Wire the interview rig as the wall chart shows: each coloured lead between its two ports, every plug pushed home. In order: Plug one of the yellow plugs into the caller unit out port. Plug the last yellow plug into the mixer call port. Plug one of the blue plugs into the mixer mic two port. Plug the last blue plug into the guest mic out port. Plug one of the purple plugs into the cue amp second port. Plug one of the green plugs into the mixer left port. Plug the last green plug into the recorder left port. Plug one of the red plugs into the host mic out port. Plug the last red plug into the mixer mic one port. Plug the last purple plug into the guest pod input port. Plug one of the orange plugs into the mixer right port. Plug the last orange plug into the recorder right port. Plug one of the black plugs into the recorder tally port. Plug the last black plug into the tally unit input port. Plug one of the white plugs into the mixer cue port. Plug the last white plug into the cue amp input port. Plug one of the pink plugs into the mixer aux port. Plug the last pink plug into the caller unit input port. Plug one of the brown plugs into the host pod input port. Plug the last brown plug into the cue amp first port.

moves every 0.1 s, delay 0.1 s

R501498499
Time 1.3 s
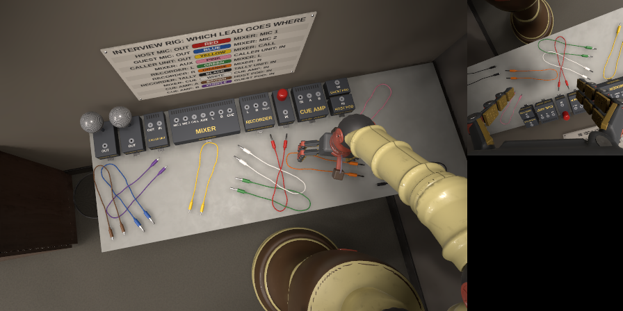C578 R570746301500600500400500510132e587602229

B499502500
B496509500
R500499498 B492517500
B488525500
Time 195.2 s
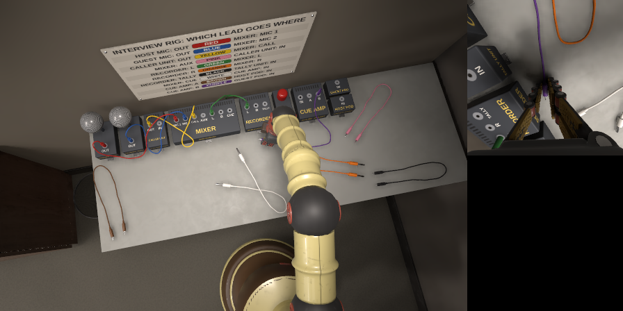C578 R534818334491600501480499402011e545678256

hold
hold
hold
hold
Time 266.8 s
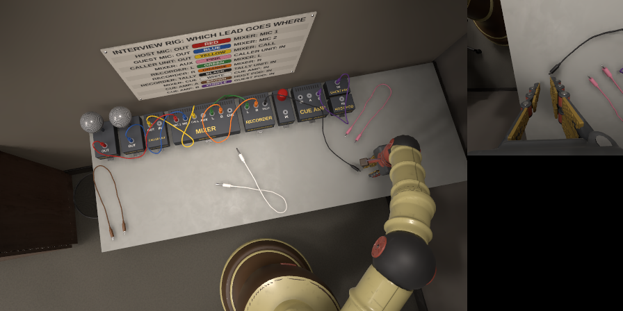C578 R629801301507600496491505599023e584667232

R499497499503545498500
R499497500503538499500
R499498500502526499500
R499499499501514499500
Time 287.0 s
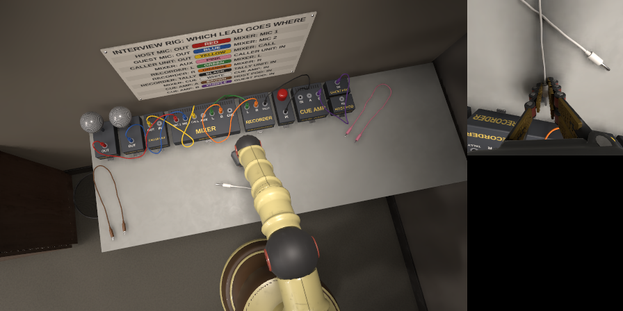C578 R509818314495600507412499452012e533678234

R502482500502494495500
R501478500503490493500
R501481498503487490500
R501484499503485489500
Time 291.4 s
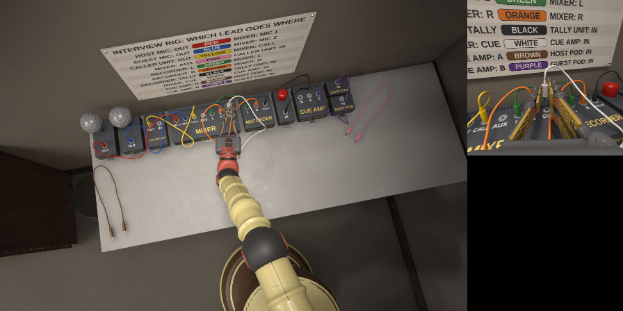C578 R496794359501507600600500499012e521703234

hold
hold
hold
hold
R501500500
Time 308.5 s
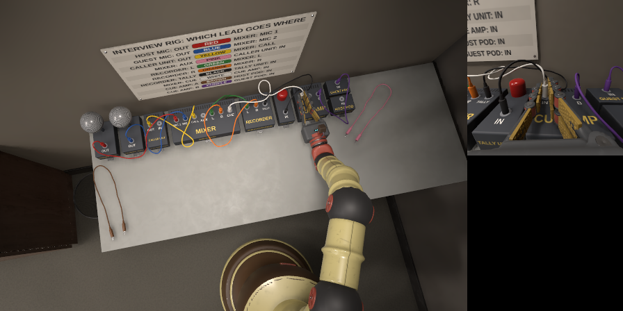C578 R568804374474507596597500526012e574707259

R499508497
hold
hold
R499501498
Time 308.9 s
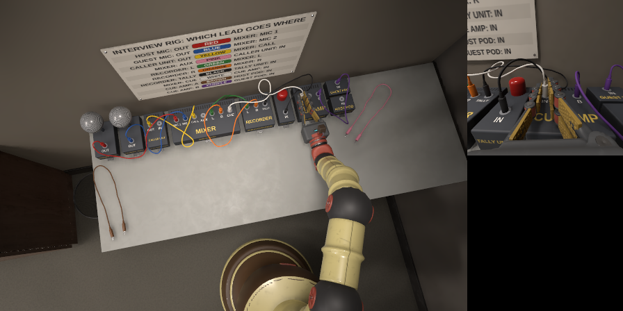C578 R568804374474506596597500526012e574708259

R500496499
hold
R500495498
hold
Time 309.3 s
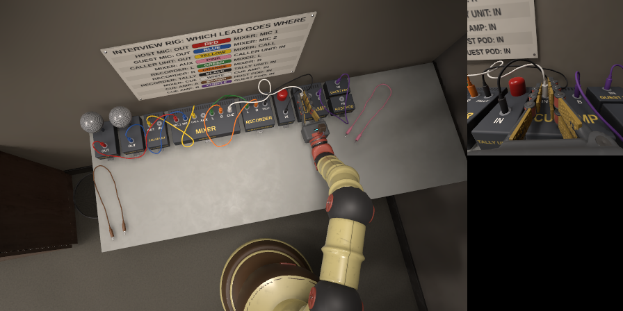C578 R568804374474508596597500526012e574706259

hold
R500497498
hold
hold
hold
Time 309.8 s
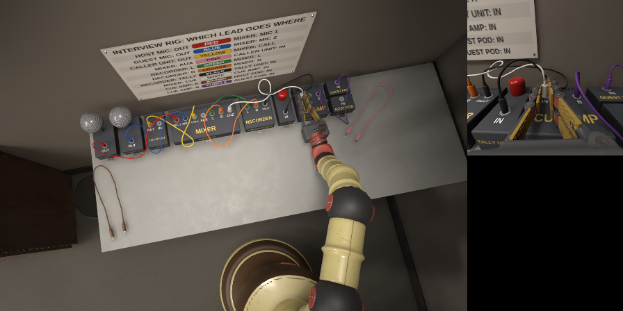C578 R568804374474508596597500526012e574706259

R500497498500500500515
R500497498500500500510
hold
hold
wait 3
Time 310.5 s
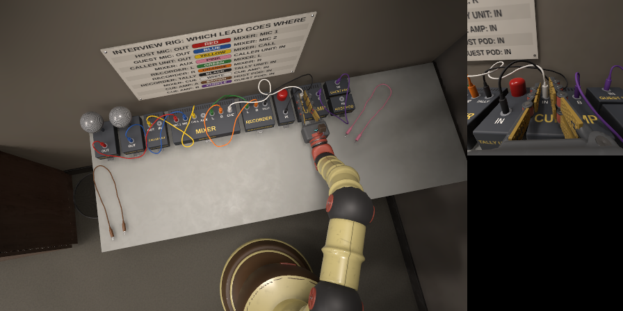C578 R568804373474508596597500526022e574706259

hold
hold
hold
R504494485
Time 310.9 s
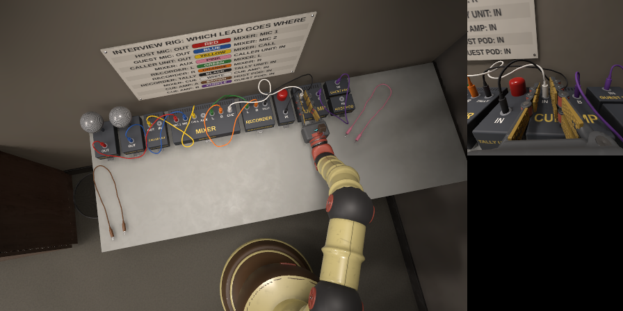C578 R568804373474508596597500526022e574706259

R507489472499500500505
R508483469494502499500
R507480475489505498500
R506479480486509499500
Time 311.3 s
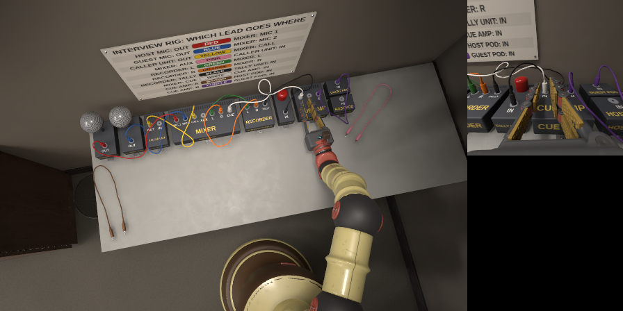C578 R572798362478517596598501522023e574693251

R505481483486511500504
R506482485487513502497
R508483486488514504500
R510485486488515505500
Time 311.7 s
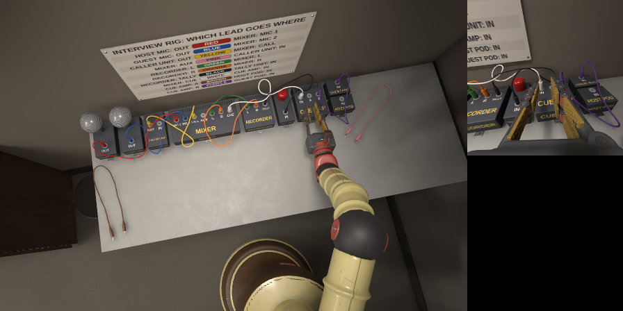C578 R574792356492533594600505506027e569679243

R512487486489515506500
R513489486489515507500
R516491487489514507500
R520493488488513507500
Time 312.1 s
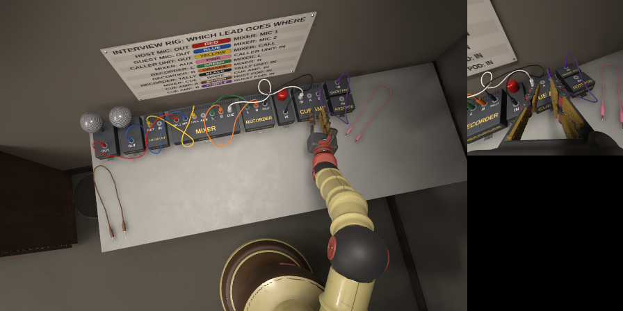C578 R579788351508548587598513484024e563668235

R523497488487512507500
R525497488486510506500
R525498487484508505500
R520499490486505504500
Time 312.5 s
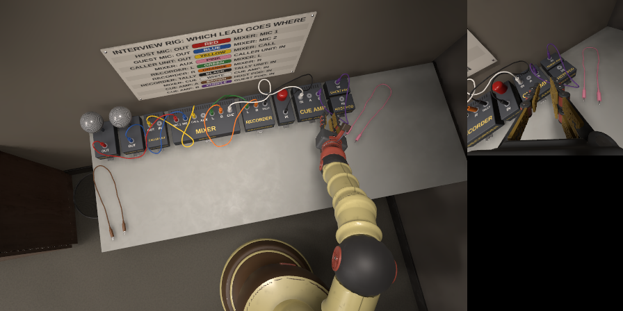C578 R589787346516565574592516466024e563661230

R513500494490502503500
R510500495491502502500
R510498495491502502500
R509496497493502502500
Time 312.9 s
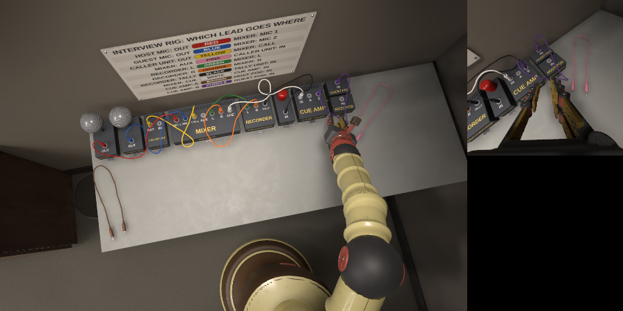C578 R594788344516577562590514459024e565659230

R508495499496501502500
R506497498497500501500
R504501495497500501500
R505501494497501501500
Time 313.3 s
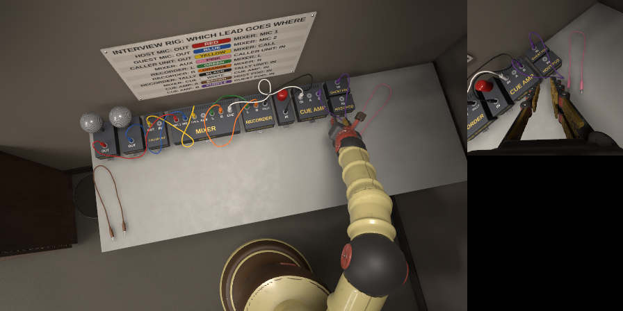C578 R597787343516581556589513457024e566658231

R507500495497501500500
R506498497497501501500
R503499498497501502500
R502498498497500502500
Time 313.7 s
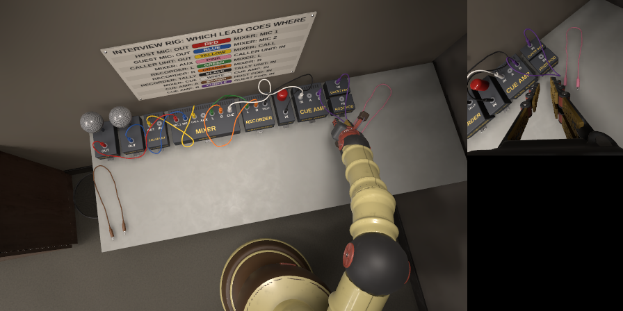C578 R599788342515584552589512455024e567658231

R502499497497500501500
R503498497497501501500
R509499495494502502500
R520499491489504504500
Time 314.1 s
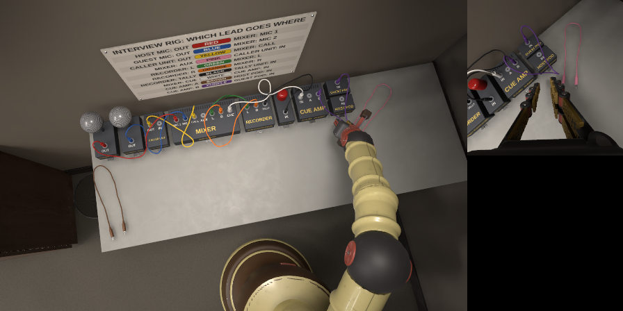C578 R601788341514588546588511453024e569658232

R527500488485505506500
R529502486483506507500
R527505486483506507500
R525507487484506507500
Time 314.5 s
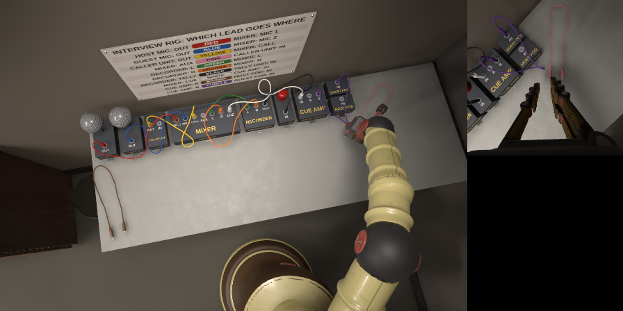C578 R611789336509596526583507445024e574661236

R521510489485505507500
R517514491486504507500
R512515493488503506500
R506514495490502505500
